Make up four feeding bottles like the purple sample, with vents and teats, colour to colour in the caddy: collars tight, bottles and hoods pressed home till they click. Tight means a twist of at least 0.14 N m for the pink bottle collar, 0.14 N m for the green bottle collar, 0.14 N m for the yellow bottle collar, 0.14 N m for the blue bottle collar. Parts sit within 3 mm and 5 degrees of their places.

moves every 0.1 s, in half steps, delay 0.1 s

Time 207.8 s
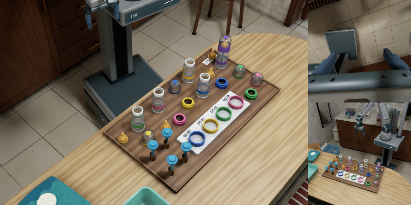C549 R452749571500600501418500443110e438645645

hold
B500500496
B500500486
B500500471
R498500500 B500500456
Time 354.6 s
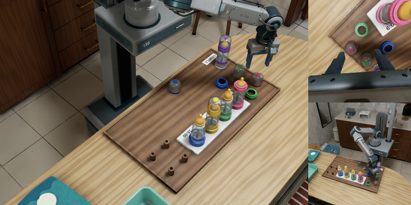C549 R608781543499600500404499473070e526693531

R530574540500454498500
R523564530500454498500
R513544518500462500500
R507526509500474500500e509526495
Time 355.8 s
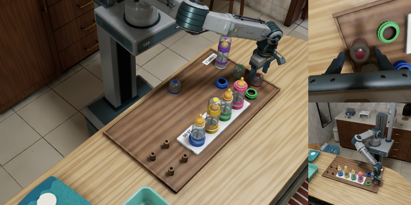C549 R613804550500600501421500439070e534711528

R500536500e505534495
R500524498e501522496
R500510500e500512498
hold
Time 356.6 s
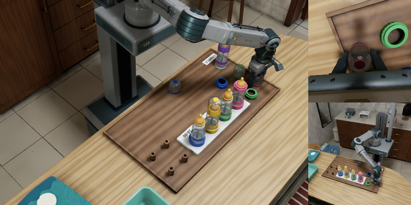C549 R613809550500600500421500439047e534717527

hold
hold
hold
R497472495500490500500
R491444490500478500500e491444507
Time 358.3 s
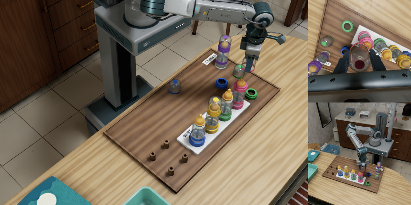C549 R588758519500600500485500401046e500692524

R485554483500474502500e489536484
R497574495
R502566500
R500546500
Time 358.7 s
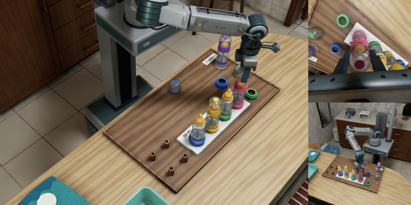C549 R587771517499600500497500400047e500699521

R498522500
hold
hold
R500504500
R500508500
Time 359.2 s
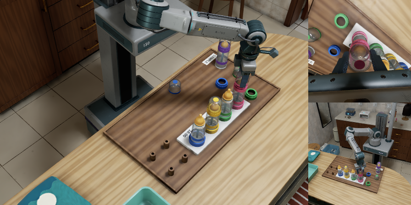C549 R586774516499600500497500400049e500700520

R500512500
R500512500
hold
hold
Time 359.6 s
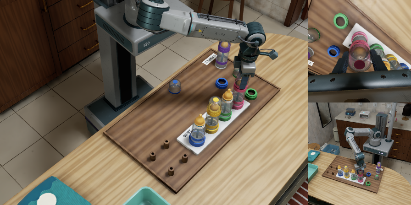C549 R586777516499600500497500400050e500701520

hold
R500506500
R500512500
R500514500
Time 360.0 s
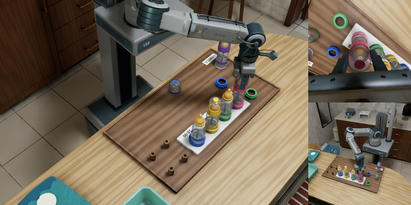C549 R586777516500600500497500400050e500702520

R500518500
R500522500
R498524500
hold
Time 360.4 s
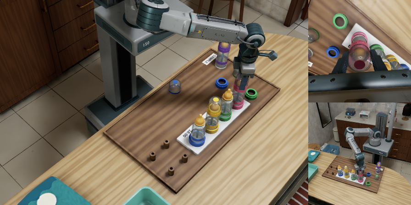C549 R586777516500600499497499400050e500702520

hold
R500510500
R500500500500500500511
hold
R500506500
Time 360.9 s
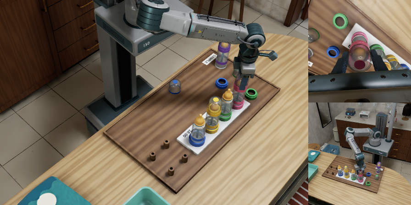C549 R586777516500600500497500400061e500702520

R500520500
R502534500e508504499
R502540500e512498502
R500538500e510504500
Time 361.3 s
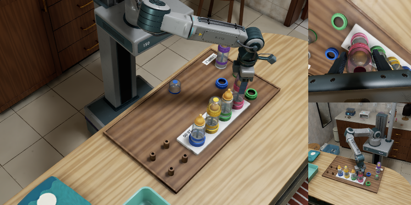C549 R587784516500600500497500400061e501702520

R500528500e506506499
R500516500
R500506500
hold
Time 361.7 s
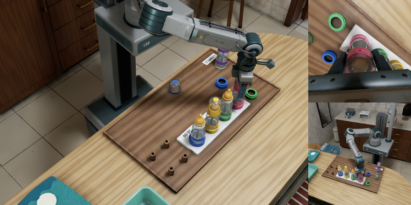C549 R587788517500600500497500400061e502703519

hold
R500500500500500500479
hold
hold
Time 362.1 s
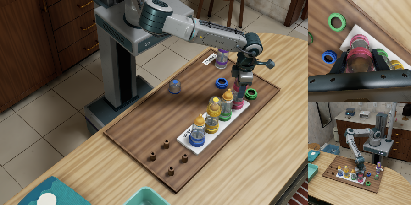C549 R587788516500600500497500400051e502703519

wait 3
R500496500
R500494500
hold
hold
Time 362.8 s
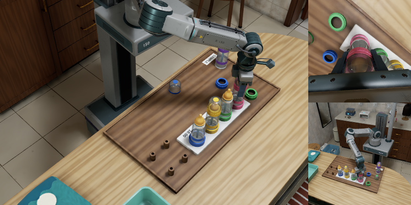C549 R587787516500600500497500400051e502703519

R500504500
R500510500
R500514500
R500518500
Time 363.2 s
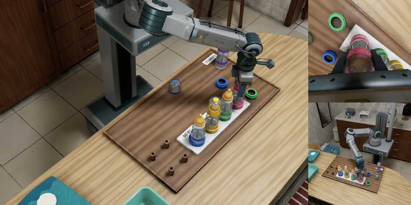C549 R587788517500600499497499400051e502703519

R500522500
R500524498
R500522498
hold
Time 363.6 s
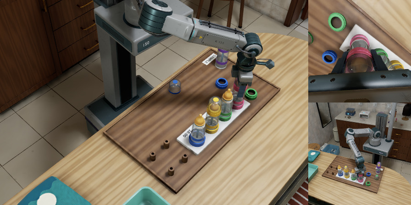C549 R587788516500600500497500400051e502704519

hold
R500512500
R500502500500500500513
R500496500
R500494500
